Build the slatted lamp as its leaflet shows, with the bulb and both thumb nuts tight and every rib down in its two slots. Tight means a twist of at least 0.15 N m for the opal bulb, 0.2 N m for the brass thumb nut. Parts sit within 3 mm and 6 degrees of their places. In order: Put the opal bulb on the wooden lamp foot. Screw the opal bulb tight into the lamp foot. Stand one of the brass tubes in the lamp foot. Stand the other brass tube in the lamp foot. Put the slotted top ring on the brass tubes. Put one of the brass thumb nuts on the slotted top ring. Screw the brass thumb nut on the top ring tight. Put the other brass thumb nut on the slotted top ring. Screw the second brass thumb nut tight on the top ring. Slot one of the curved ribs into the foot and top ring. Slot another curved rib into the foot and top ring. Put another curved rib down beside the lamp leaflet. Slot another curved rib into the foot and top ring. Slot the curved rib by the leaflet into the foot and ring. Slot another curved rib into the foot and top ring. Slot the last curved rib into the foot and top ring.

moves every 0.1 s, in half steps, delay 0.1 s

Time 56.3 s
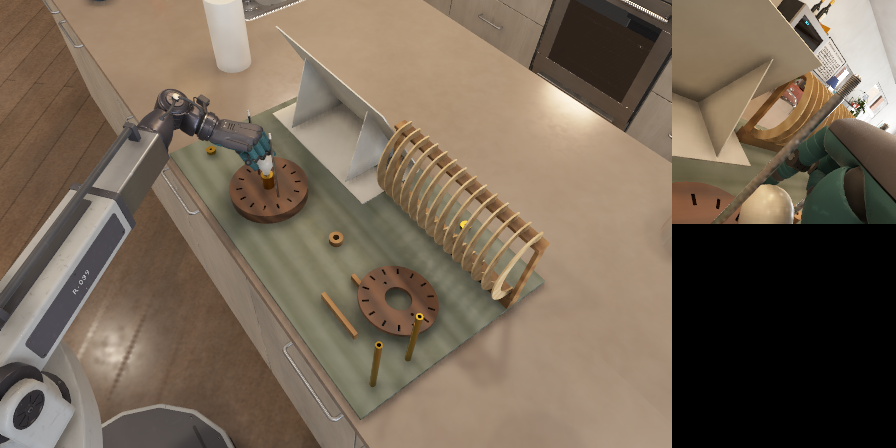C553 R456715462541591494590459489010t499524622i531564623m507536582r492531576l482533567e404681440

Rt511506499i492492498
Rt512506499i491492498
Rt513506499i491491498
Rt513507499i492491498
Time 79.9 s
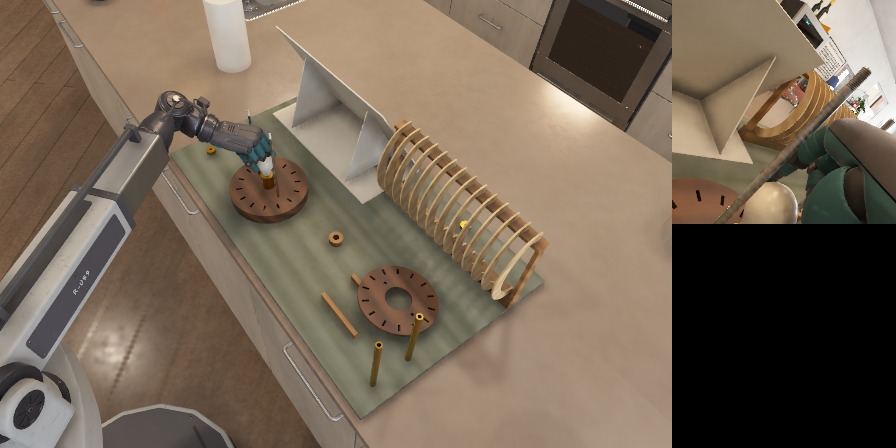C553 R456717462541591494590459488008t497527622i533564623m506536584r491531576l482532567e403683441

Rt509503500i492493499
Rt511503499i491494498
Rt513503499i491494498
Rt514504499i491493498
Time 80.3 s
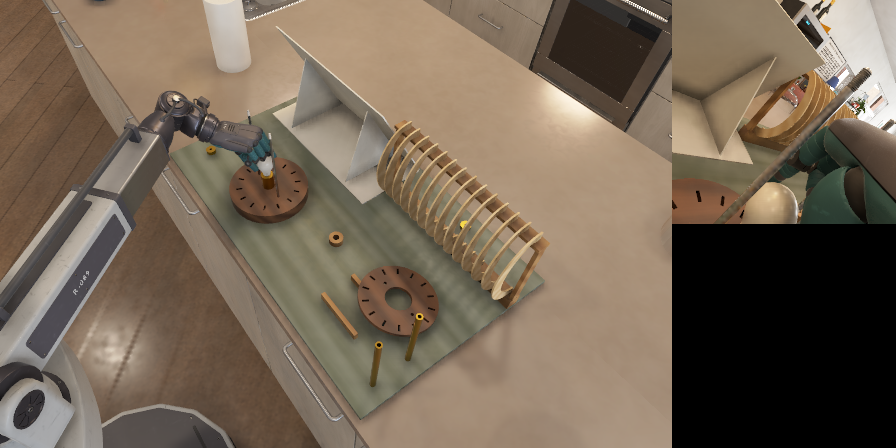C553 R456717462541591494591459489013t501523622i528567623m506536584r491531576l482532567e403683441

Rt514506499i491492498
Rt512507498i493491498
Rt506498500i494499500
Rt504496500i497502500
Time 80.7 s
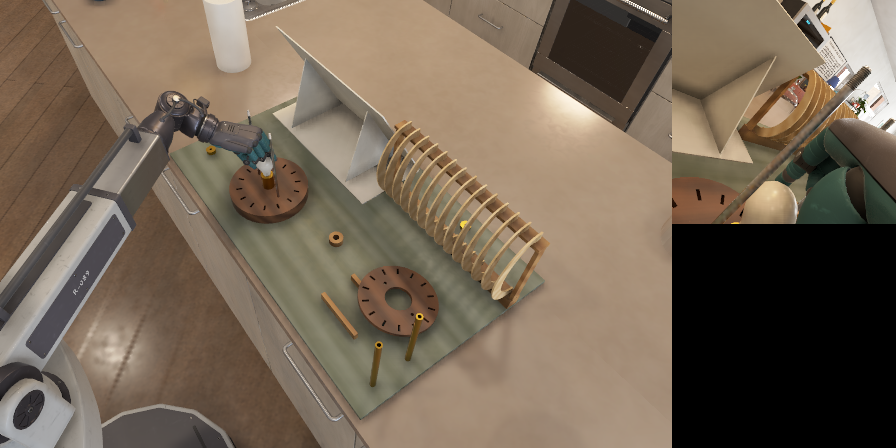C553 R456717462540591494591459489019t512520622i517571623m506536584r491531576l482532567e403683441

Rt503496500i499504500
R504500500t499497500i502503500
Rt491498500i509501501
Rt483503500i515496500
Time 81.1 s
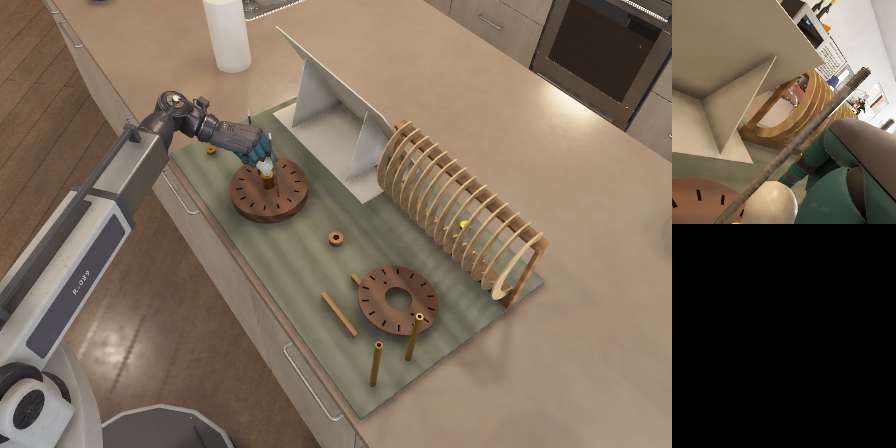C553 R456717462541591494591459489024t514515622i516574623m506536584r491531576l482532567e403683441

Rt481507500i517492499
Rt487509500i511491499
Rt497510500i504492499
Rt505511500i497490499
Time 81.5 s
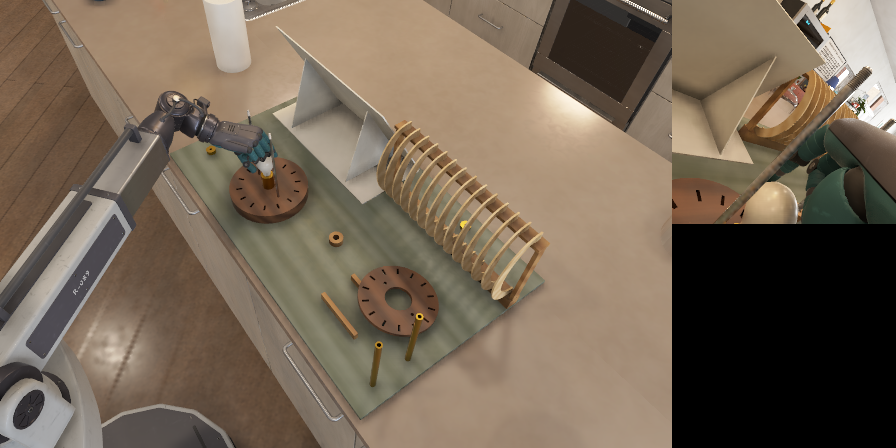C553 R456717462541591494590459489014t494522622i534566623m506536584r491531576l482532567e403683441

Rt508510499i494489498
Rt508505500i494492499
Rt508504500i494493499
Rt509504500i493493499
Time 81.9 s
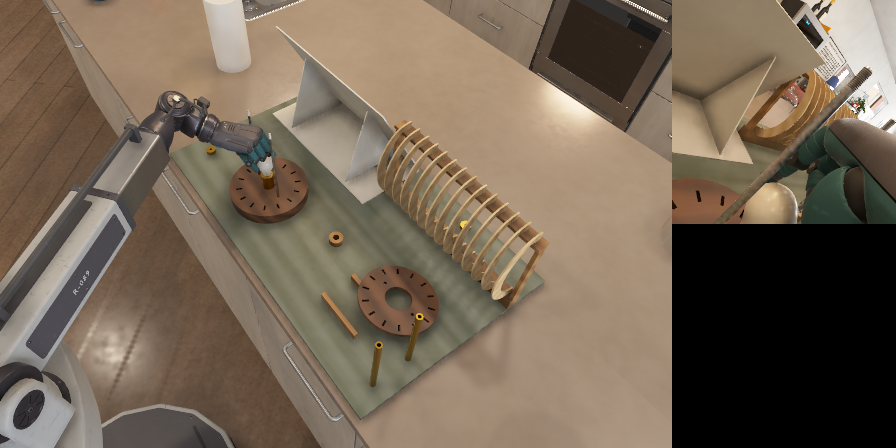C553 R456717462541591494590459489009t498526622i533564623m506536584r491531576l482532567e403683441

Rt511504499i492494498
Rt512504499i490494498
Rt513504499i490494498
R502500498t514505499i491492498
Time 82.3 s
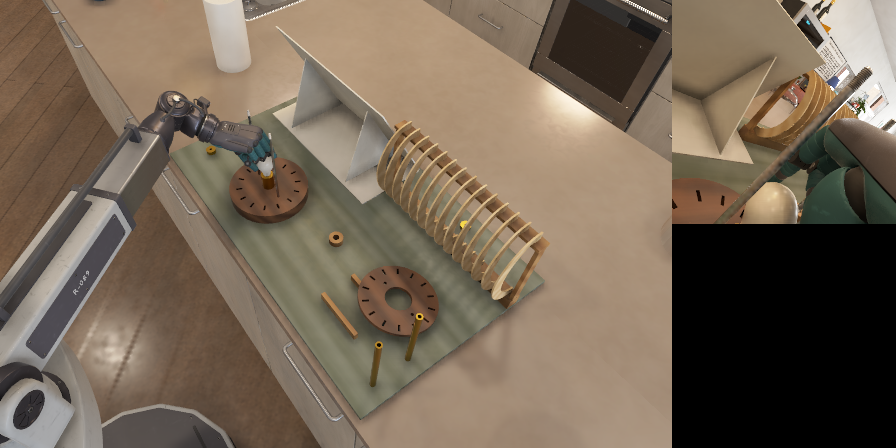C553 R456717462540591494591459489015t503522622i526569623m506536584r491531576l482532567e403683441

Rt512507499i492491499
Rt510508499
Rt505498500i496500500
Rt503496500i499503500
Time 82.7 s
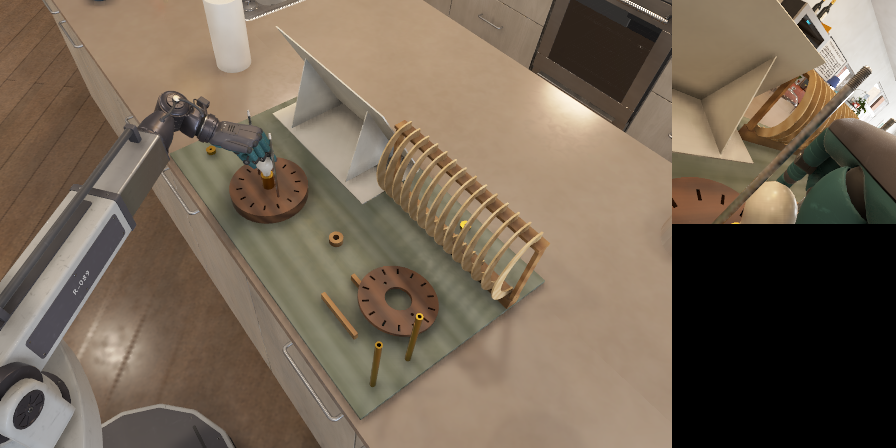C553 R456717462540591494591459489020t514518622i515570623m506536584r491531576l482532567e403683441

Rt500496500i500504500
Rt494497500i506503501
Rt486501500i513499501
Rt482506500i518494500
